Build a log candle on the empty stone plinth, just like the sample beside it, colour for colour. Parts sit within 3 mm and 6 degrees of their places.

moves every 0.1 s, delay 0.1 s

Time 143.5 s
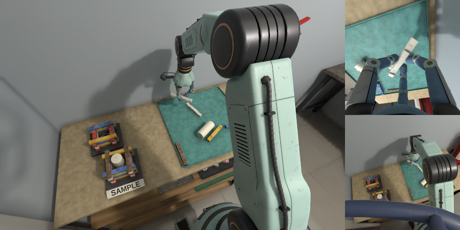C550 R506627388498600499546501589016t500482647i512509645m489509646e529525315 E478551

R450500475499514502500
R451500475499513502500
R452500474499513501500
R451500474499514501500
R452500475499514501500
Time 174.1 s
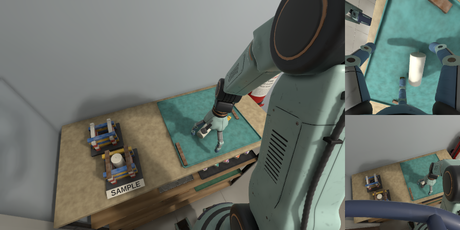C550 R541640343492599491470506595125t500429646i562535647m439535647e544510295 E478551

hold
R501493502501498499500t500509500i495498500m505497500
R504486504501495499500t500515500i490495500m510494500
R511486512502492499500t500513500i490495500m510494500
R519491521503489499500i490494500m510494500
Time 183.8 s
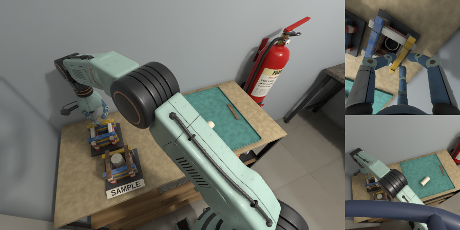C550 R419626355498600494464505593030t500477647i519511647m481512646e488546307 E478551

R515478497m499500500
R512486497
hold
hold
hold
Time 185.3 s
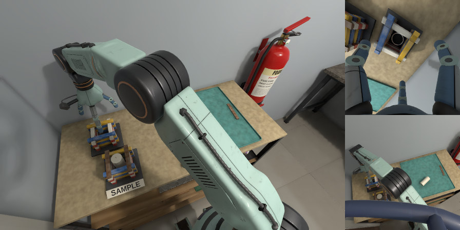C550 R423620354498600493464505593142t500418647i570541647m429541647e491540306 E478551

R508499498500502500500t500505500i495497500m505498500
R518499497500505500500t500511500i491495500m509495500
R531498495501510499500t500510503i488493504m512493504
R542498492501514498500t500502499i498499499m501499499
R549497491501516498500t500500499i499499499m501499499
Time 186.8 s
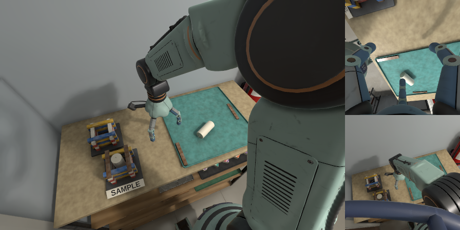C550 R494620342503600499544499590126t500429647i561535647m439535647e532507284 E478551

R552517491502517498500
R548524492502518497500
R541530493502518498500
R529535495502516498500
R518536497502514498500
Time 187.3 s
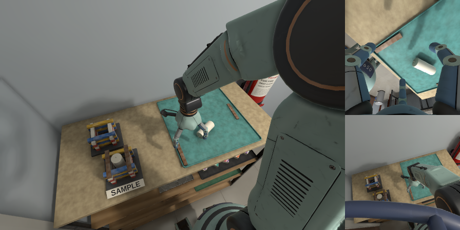C550 R519636338506600501573495568126t500429647i561535646m439535647e537506284 E478551

R508530499501509499500
R502520499501504499500
R500510499501502499500
hold
hold
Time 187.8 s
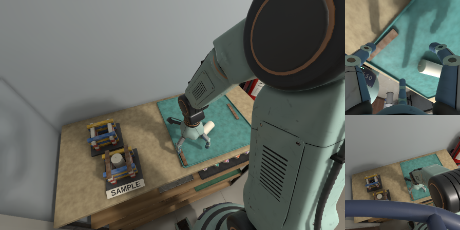C550 R520643337507600502577493563126t500429647i561535646m439535647e534509291 E478551

hold
R501502500
R502505499
R501506499
R500506500
R500505500
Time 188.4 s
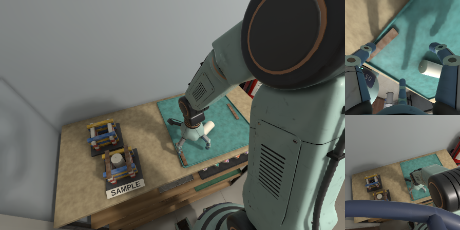C550 R521646337507600502577493563126t500429647i561535646m439535647e534510292 E478551

R501504500
R502502500
R502502500
R503502501
R505503501
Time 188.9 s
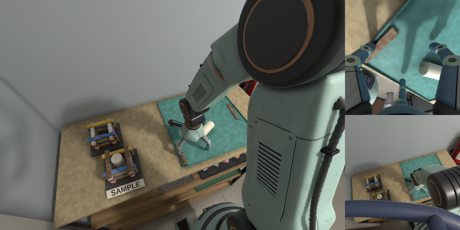C550 R521647337507600502577494563126t500428646i561535646m439535647e534510294 E478551

R509503503
R513502504
R514501505t500505502
R514500505t500503501
R514500505t500501500
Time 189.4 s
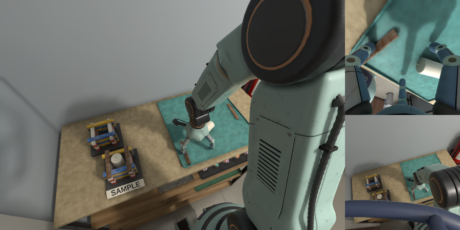C550 R527647339507600502577494563126t500429647i561535646m439535647e536511295 E478551

R514499505
R508495503t500499500
R502491500
R499489499
R500488499
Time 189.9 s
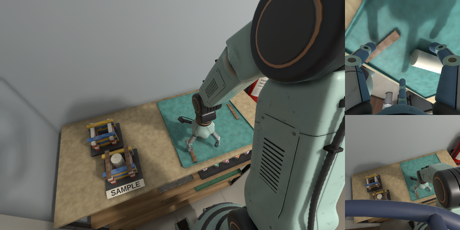C550 R531645340507600502577493563126t500429647i561535646m439535647e538509292 E478551

R500492500
hold
hold
hold
R499494499500502501500t500506500i494497500m505497500
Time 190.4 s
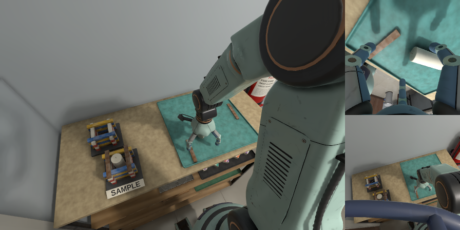C550 R531642340507600502577493563126t500429647i561535646m439535647e538508290 E478551

R498488497500505501500t500512500i489494500m510494500
R493486492500508502500i489494500m510494500
R488487488500511502500t500508500i489494500m510494500
R484496484499512502500i489494500m510494500
R482506483499513503500t500504500i489494500m510494500
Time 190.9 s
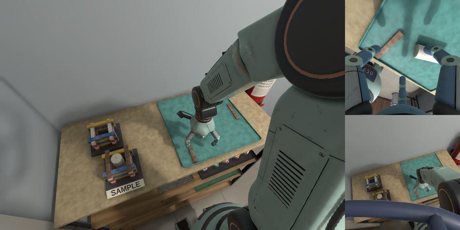C550 R527636337505600502585495552098t500441647i548528646m451528647e539506283 E478551

R485516486499513503500t500506499i489494497m510494499
R491523491499512503500t500508500i490494493m510494495
R496521496499508502500t500509500i489493488m511494491
R499515499500504501500t500510499i489494489m512494487
R500508500t500512493i490494493m510494490
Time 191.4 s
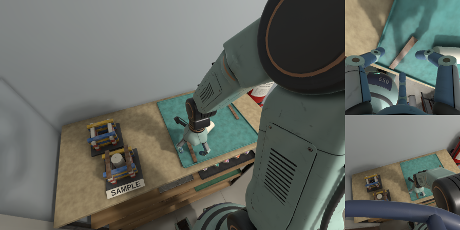C550 R522645331501600500594499534065t500452647i530518637m467519640e536508290 E478551

R500502500t500512489i497498497m509495494
Rt500512488i496497499m503498499
Rt500511492m503498500
Rt500508496
Rt500504500i499500500
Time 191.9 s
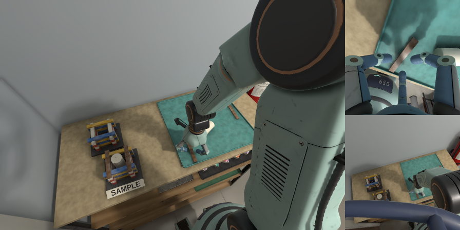C550 R521647331500600500594500533037t500472633i522513632m477513633e536509290 E478551

Rt500498502i494497497m506496497
Rt500505498i485491490m516491490
R500500500500501500500t500503499i499500500m501500500
R501501500500503500500i505503503m495503503
R501503501500504500500
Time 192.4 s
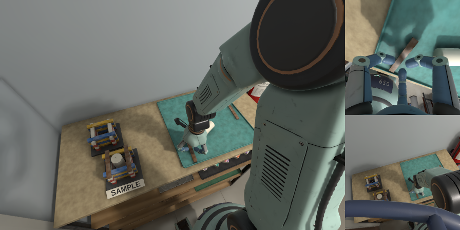C550 R522647331500600500595500531027t500476632i517510630m483510630e536509290 E478551

R502505501500504500500
R502506500500503500500
R501509499500502500500
R500511499
R500511500
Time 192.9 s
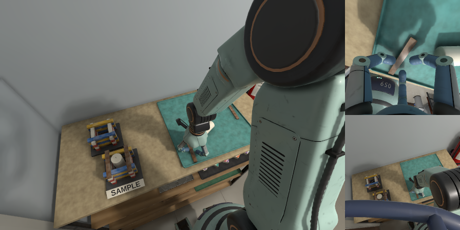C550 R522650331500600500596500527033t500475633i521512632m479512632e534511294 E478551

R500509501
R500505500
R500502500
Rt500499500
hold
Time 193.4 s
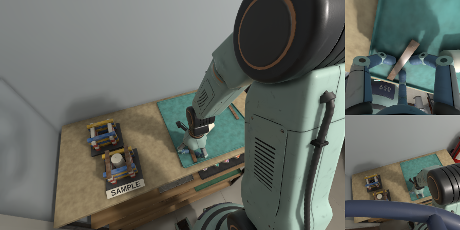C550 R522653331500600500596500527033t500475632i521512632m479512632e534512297 E478551

Rt500505500i496498500m504498500
hold
hold
Rt500503501i496498501m504498501
Rt500498501i496498501
Ri496497500m499500500
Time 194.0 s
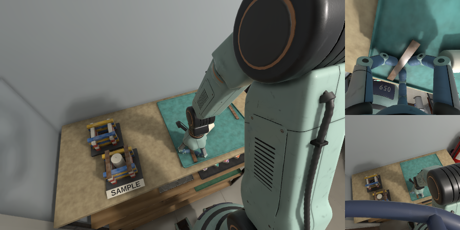C550 R522653331500600500596500527024t500480633i517510633m483510633e534512297 E478551

Ri496497500
R500501500t500502499i499499499m502499499
Rt500504498i498498498m506497498
R500500500t500505498i498498498
R501499500m504497498
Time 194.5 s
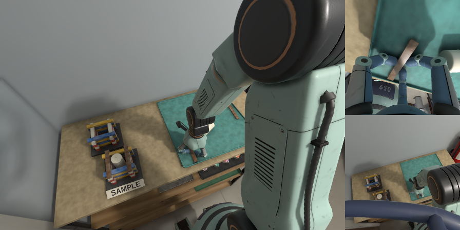C550 R522653331500600500596500527020t500480632i514508632m486509632e534512297 E478551

R501497500m501497499
R500496500i498497499
R500494500
R500489500
R500483500
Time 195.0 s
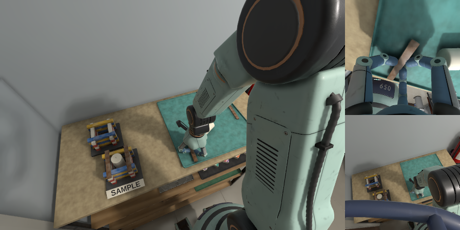C550 R522651331500600500596500527018t500480632i513508632m487508631e535510293 E478551

R497473501
R493464502499499500500
R485458503
R477459504500498500500
R467465506
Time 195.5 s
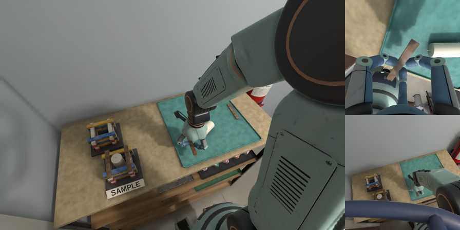C550 R518633332500600500596500528018t500480632i513508632m487508631e539504278 E478551

R460473508499499500500i499496498m500497499
R453482510499499501500
R451491511500498501500
R449496511
R449499511
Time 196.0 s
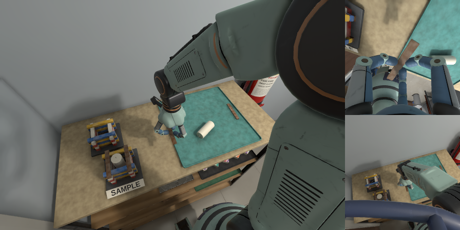C550 R494622337501600500595499531018t500480632i513508631m487508631e532506282 E478551

R449500511499499501500i500497500m500497500
R450501511500498501500
R449502510500498501500
R450502509500498501500
R449501510
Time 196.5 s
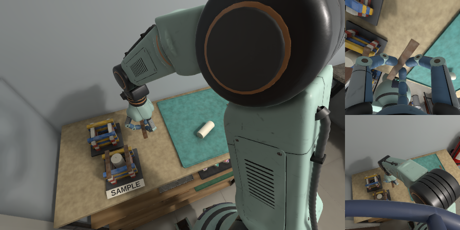C550 R466622342501600499594500534018t500480633i513508632m487508632e517514292 E478551

R450501511500499501500
R450505511500498501500
R452509511
R460514509501499501500
R470517507501499501500
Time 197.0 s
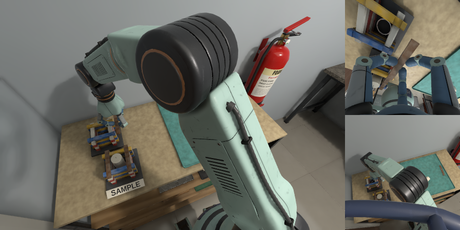C550 R439625348501600499593500536018t500480633i513508632m487508632e500528300 E478551

R482517505
R493515503
R499509501
hold
hold
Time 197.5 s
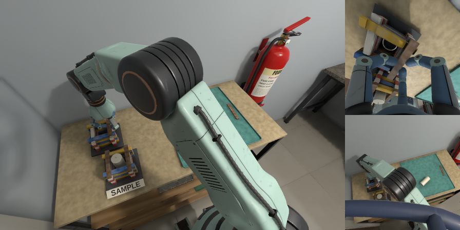C550 R433632349500600500593500537018t500480633i513508632m487508632e496533302 E478551

hold
R499501499501500499500
R499502498501500498500
R499503498
R499504499
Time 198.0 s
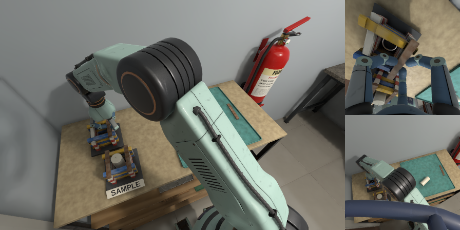C550 R432632349501600501593498537018t500480633i513508632m487508632e495533302 E478551

R500505500
R500504500
R500502500
hold
hold
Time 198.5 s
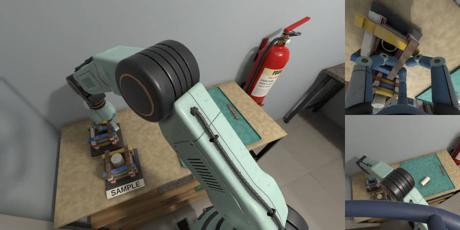C550 R432634349502600501593498537018t500480633i513508632m487508632e495534302 E478551

Rt500502499i500498499m500498500
R500501500t500501500i499500500m501500500
R500500500t500498500i502501500m498501500
R500498500t500496500i504502500m496502500
R500495501
R501492501
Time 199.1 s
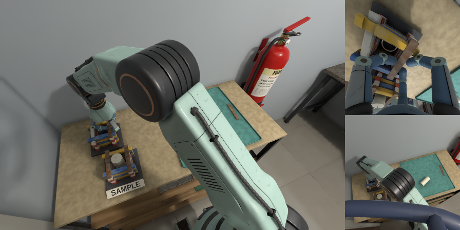C550 R432634349502600501593498537024t500477633i515509632m485509632e495534302 E478551

R503488501t500501499i504502500m497502500
R506485501500498499500
R515486504500491500500t500501500m498501500
R525488506500485500500
R532490508499482500500
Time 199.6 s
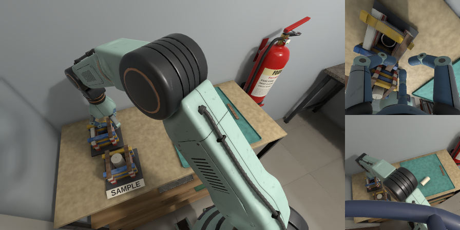C550 R437627350501600501589498545029t500477632i520511632m481511632e501528301 E478551

R533493508499482500500
R532496508500482500500
R531498508500482500500
R531500508500481500500
R532501509499481500500
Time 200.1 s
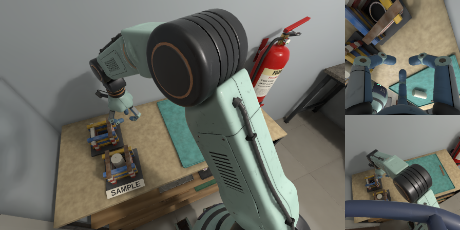C550 R455624355500600501568499573030t500477633i520512632m481511632e511521300 E478551

R531500509499482500500
R532500508500482500500
R532499508500481500500
R532499509500481500500
R530500510500482500500
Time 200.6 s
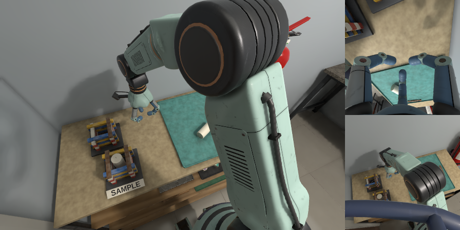C550 R474624360499600500535500594030t500477633i520512632m481511632e519518300 E478551

R531501509500482500500
R531500509500481500500
R531500508500481500500
R531500508500482500500
R532500507500482500500
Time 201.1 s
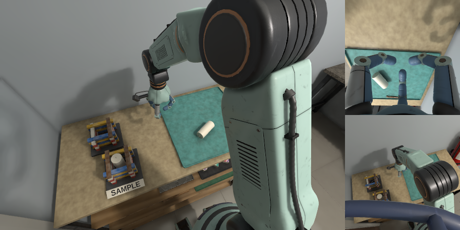C550 R489624364498600500504500600030t500477633i520512632m481511632e526515300 E478551

R532499508501481500500
R532500508501482500500
R532501508500482500500
R533501509500481500500
R532500509500482500500
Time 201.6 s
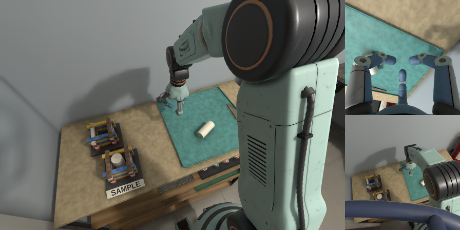C550 R507624369497600500469499595030t500477633i520512632m481511632e533514301 E478551

R532500508500482500500
R531501507501481500500
R531501507501481500500
R531501508501482500500
R532501510500482500500
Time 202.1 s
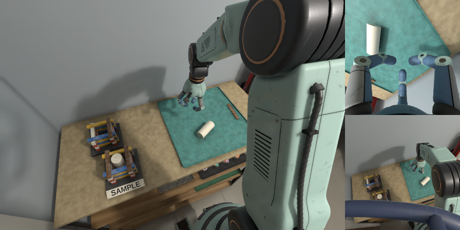C550 R526625374496600500435498576030t500477633i520512632m481511632e539514303 E478551

R532501510500481500500
R531500510501481500500
R532500508501482500500
R533500507501482500500
R533501508501481500500
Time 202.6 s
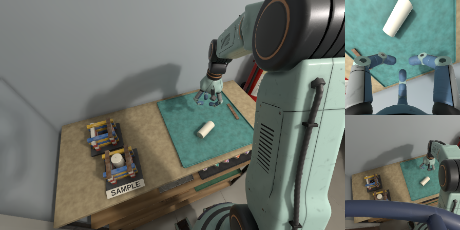C550 R542625378495600499415497552030t500477633i520512632m481511632e545516306 E478551

R532502508501481500500
R532504508501482501500
R531505508501482501500
R531508508501481500500
R531510508501481500500
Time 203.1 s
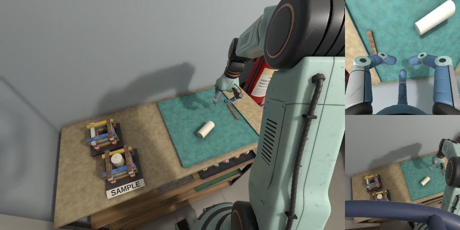C550 R560627383494600499402494519030t500477633i520512632m481511632e552520311 E478551

R528514506501482500500
R524519505501482500500
R519525505502481500500
R513528505501483501500
R506524503501488500500
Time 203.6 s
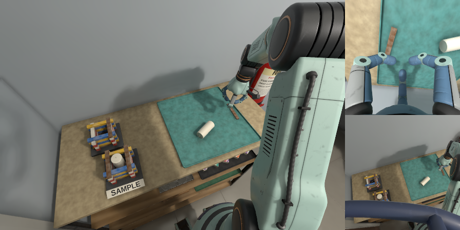C550 R573637386493600498402493484030t500477633i520512632m481511632e558527319 E478551

R503517501501493500500
R501508500501497500500
R500503500
hold
hold
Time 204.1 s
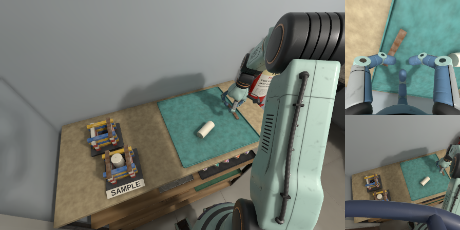C550 R574643387493600499404493474030t500477633i520512632m481511632e559529321 E478551

Rt500495500i505503500m494503500
Rt500489504i515509511m484509511
Rt500483512i516509513m484509513
Rt500483513i514508511m486508511
Ri507504505m493504505
hold
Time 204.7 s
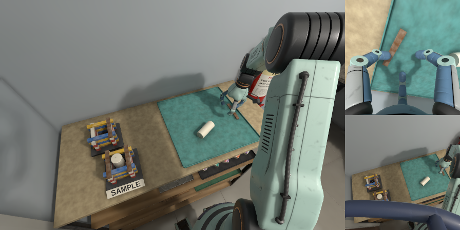C550 R574643387493600499404493475069t500458645i537522645m463521645e559529321 E478551

hold
hold
hold
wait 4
R500503499
R500506499
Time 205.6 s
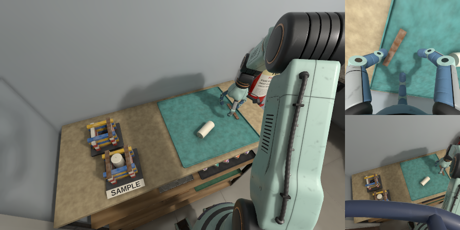C550 R574644387493600499404493475074t500455647i539523646m461522646e559529321 E478551

R500508499
R500508500
R500506500
R499504500
R498503499
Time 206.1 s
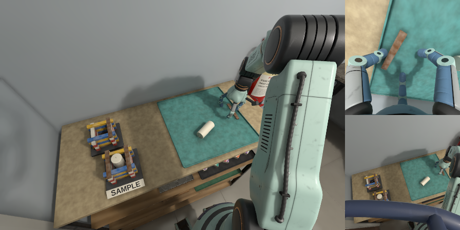C550 R574647387493600499404493475074t500455647i539523646m461522646e559530323 E478551

R498502499
R497500499
R495500499
R491500498
R487501497
